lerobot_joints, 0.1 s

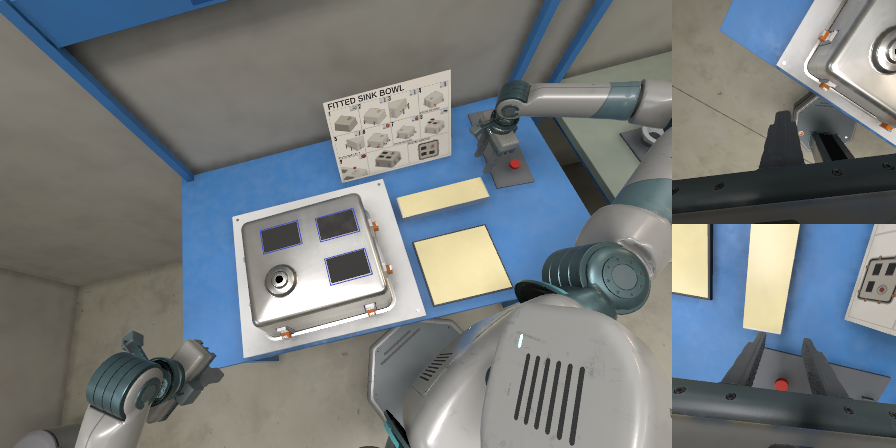R joints 105 87 -120 115 85 -76 -36, 424 -538 112, -2 1 -100, 90 -44 -2, 54. L joints 94 78 -74 132 104 -104 70, 400 399 309, 0 0 -100, 24 -97 0, 0. Torso joints 814. Base. Camera 199 104 1018, 38 -15 -91, -63 -77 -13
{"right_j1.pos": 104.8, "right_j2.pos": 87.1, "right_j3.pos": -119.9, "right_j4.pos": 114.8, "right_j5.pos": 85.1, "right_j6.pos": -76.5, "right_j7.pos": -35.9, "right_grip.pos": 42, "left_j1.pos": 94.4, "left_j2.pos": 77.9, "left_j3.pos": -74.0, "left_j4.pos": 132.1, "left_j5.pos": 104.5, "left_j6.pos": -104.1, "left_j7.pos": 70.0, "left_grip.pos": 0, "t1.pos": 814.2, "forward.pos": 0.0, "left.pos": 0.0, "turn_left.pos": 0.0}

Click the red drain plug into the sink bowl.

{"right_j1.pos": 101.9, "right_j2.pos": 93.2, "right_j3.pos": -120.0, "right_j4.pos": 108.2, "right_j5.pos": 83.4, "right_j6.pos": -73.4, "right_j7.pos": -47.1, "right_grip.pos": 42, "left_j1.pos": 94.4, "left_j2.pos": 77.9, "left_j3.pos": -74.1, "left_j4.pos": 132.1, "left_j5.pos": 104.4, "left_j6.pos": -104.1, "left_j7.pos": 70.0, "left_grip.pos": 0, "t1.pos": 814.2, "forward.pos": 0.1, "left.pos": 0.2, "turn_left.pos": 0.0}
